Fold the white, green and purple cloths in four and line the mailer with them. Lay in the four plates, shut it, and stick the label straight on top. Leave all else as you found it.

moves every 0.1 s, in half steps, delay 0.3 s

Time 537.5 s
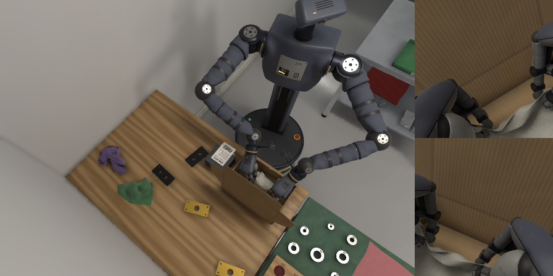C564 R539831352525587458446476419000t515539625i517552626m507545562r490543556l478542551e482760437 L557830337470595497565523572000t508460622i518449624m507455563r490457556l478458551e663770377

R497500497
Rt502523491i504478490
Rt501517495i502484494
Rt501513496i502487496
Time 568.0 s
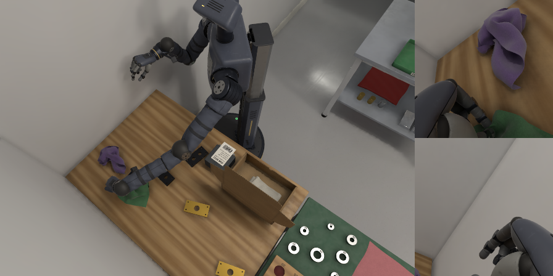C564 R398766462449570450444429457013t515527624i515566625m507544574r490541566l479539559e452816539 L370842348501600500587499451000t515461623i517448624m507455562r490457556l478458551e457787374

L509458502502494501500
L510458501502494501500
L512458502502494501500
L513456500502494504500
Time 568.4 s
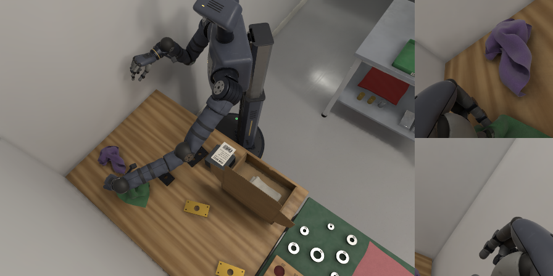C564 R398766462449570450444429457013t515527624i515566625m507544574r490541566l479539559e452816539 L372833348500600500589500454000t515461623i517448624m507455562r490457556l478458551e460789372

L513458500502494504500
L513458500502494504500
L514462502502494504500
L517464501503494505500
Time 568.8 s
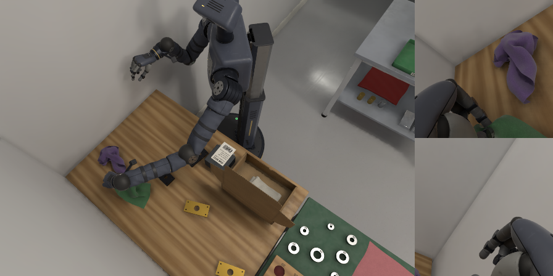C564 R398766462449570450444429457013t515527624i515566625m507544574r490541566l479539559e452816539 L374824349498600501591502458000t515461623i517448624m507455562r490457556l478458551e464791371

L513472500
L507482501502498501500
L502492501502498501500
hold
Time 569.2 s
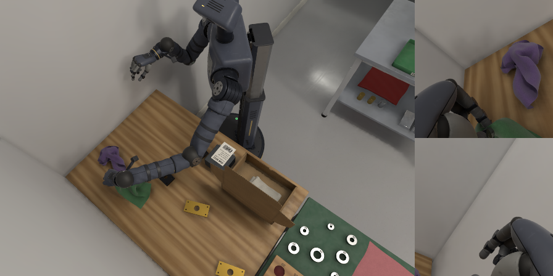C564 R398766462449570450444429457013t515527624i515566625m507544574r490541566l479539559e452816539 L377815349494600502592506462000t515461623i517448624m507455562r490457556l478458551e468793369

hold
hold
hold
L500498500
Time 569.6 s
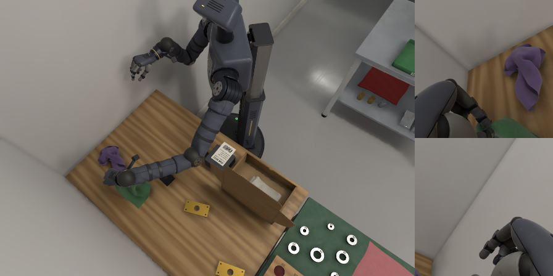C564 R398766462449570450444429457013t515527624i515566625m507544574r490541566l479539559e452816539 L378814349494600503593507463000t515461623i517448624m507455562r490457556l478458551e468793369

R500492500e498494499 L500492500e500494500
R500480500e498482499 L500482500e500482500
R500468500e500468500 L500468500e500468500
R502460501e500460500 L502458501e500460500
R502450501e494454498 L502450501e498456499
R502448501e491452495 L500448500e498454499
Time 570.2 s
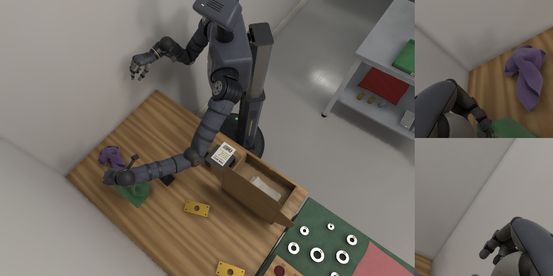C564 R398763462449570450444429457013t515527624i515566625m507544574r490541566l479539559e452812539 L377811349494600503593507463000t515461623i517448624m507455562r490457556l478458551e468789369

R500454500e495456496 L500452500e498456499
R500458500e498460499 L500458500e500458500
R500458500e500458500 L500458500e500458500
R500458500e500458500 L500458500e500458500
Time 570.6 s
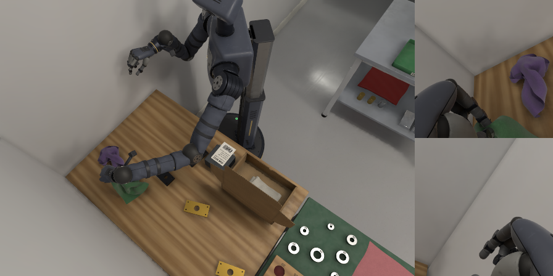C564 R398753462449570450444429457013t515527624i515566625m507544574r490541566l479539559e451802538 L378800349494600503593507463000t515461623i517448624m507455562r490457556l478458551e468779369

R500462500e503460503 L500460500e500460500
R500462500e502460501 L500460500e500460500
R500460500e500460500 L502460501e500460500
R502460501e500460500 L502460501e500460500
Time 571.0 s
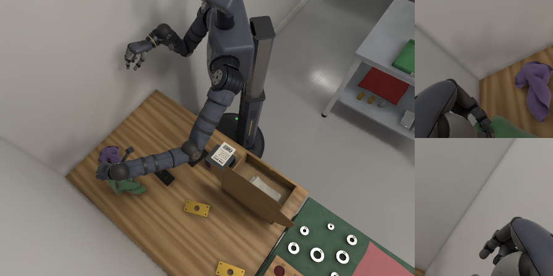C564 R398744462449570450444429457013t515527624i515566625m507544574r490541566l479539559e451793538 L378791349494600503593507463000t515461623i517448624m507455562r490457556l478458551e468770369

R502460501e502460501 L500462500e500460500
R500458500e500460500 L500458500e499458502
R500458500e500458500 L499458502e499458502
R500458500e502458501 L499458502e500458500
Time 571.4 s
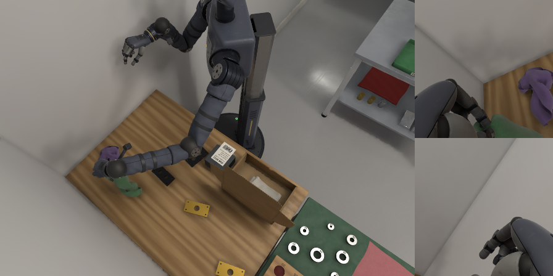C564 R398735462449570450444429457013t515527624i515566625m507544574r490541566l479539559e451784538 L378783349494600503593507463000t515461623i517448624m507455562r490457556l478458551e468762369

R502464501e507462504 L500464500e502460501
R502474501e512468508 L503472500e503466503
R500486500e509482505 L502486501e502480501
hold
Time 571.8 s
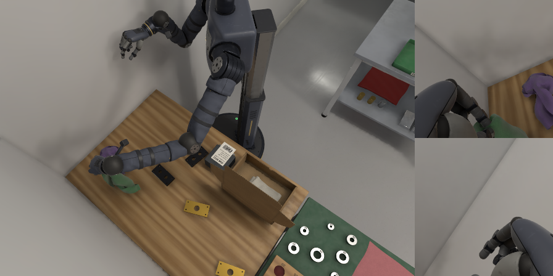C564 R398726462449570450444429457013t515527624i515566625m507544574r490541566l479539559e451775538 L377774349494600503593507463000t515461623i517448624m507455562r490457556l478458551e468753369

hold
hold
hold
hold
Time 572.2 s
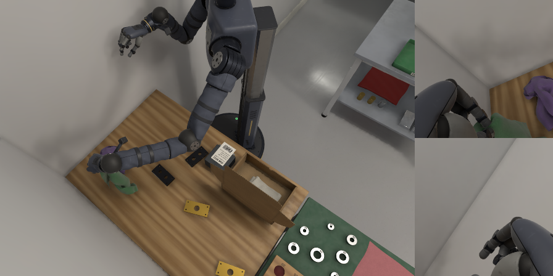C564 R398724462449570450444429457013t515527624i515566625m507544574r490541566l479539559e452773539 L378771349494600503593507463000t515461623i517448624m507455562r490457556l478458551e468750369

hold
R502500501 L503490500
L507480498500498503500
L515464497502496507500
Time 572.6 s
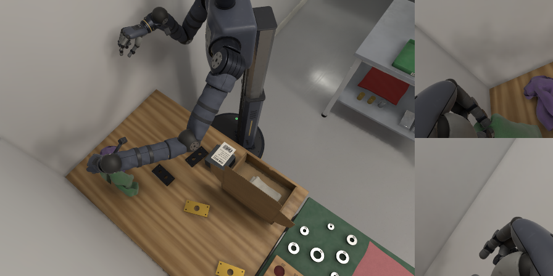C564 R398724462449570450444429457013t515527624i515566625m507544574r490541566l479539559e452773539 L378771349494600503593507463000t515461623i517448624m507455562r490457556l478458551e468750369

L523452498504494508500
L523442498504492511500
L520442501504492511500
L517442504504494511500
